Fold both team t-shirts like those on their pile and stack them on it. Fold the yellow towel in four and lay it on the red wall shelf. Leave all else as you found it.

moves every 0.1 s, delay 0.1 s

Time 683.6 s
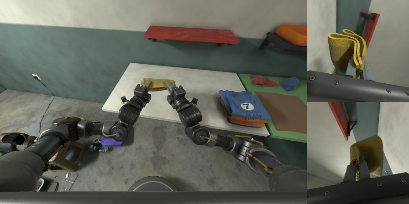C548 R518591367464495593500600505009e600620290 L495592369538495592500400495010e407606308 E500549

R500478499e501478499 L500477499e501479500
R500473499e500476501 L499473499e501476501
R500472500e500476502 L499472500e501476501
R500473500e500477501 L499473500e501477501
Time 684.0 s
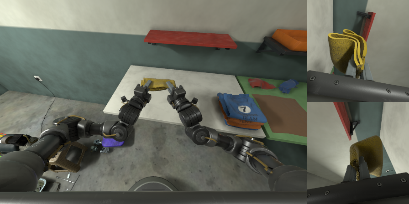C548 R518591367464495593500600505009e600620290 L495591369538495592500400495010e407606309 E500549

R500475500e500477500 L500475500e502477500
R500477500e500477499 L500476500e502477500
R500476500500500500500e500476500 L500476500e501477500
R500477500e501477499 L499478500e501477500
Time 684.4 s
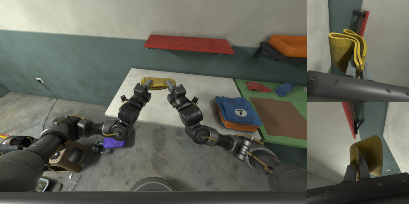C548 R518590367464495593500600505009e600620290 L495590369538495592500400495010e407606309 E500549

R500477500e501477500 L499478500e501478500
R500478500e501478499 L500478500e501478500
R500478500e500478499 L500478500e501478500
R500477499e500478499 L500477499e501478500
